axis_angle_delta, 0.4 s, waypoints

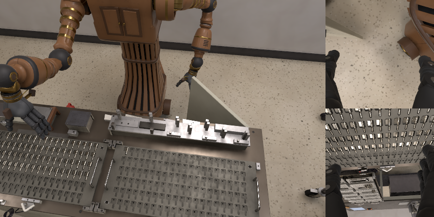R 762 -230 982, 34 1 -94, -1 100 1, 126, tips 0 -75 145, 23 74 147, 0 74 147, -23 74 147. L 100 341 458, 35 -26 -90, -67 -74 -5, 126, tips 0 75 145, 23 -101 131, 0 -74 146, -23 -103 129. Camera 1098 355 1758, -54 -9 -84, -14 99 -2

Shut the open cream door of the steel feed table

right position: 0.0 0.0 0.0
left position: 3.2 5.7 2.0; rotation: 0.06 0.11 -0.99 10.9; thumb: 0.0 0.1 0.0; index: 0.0 -0.2 -0.2; ring: 0.0 0.0 0.0
